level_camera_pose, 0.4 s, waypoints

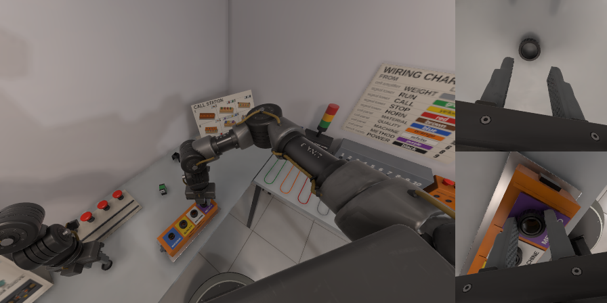R -103 630 314, 0 100 0, 100 0 3, 31. L -441 634 103, 0 100 0, 97 0 26, 40. Base. Camera 1455, 0 71 70, 100 0 0
R474658328500600500600500503031 L390659276500600500597500526040 B500500500

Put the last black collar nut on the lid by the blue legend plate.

R474658328500600500570500428000
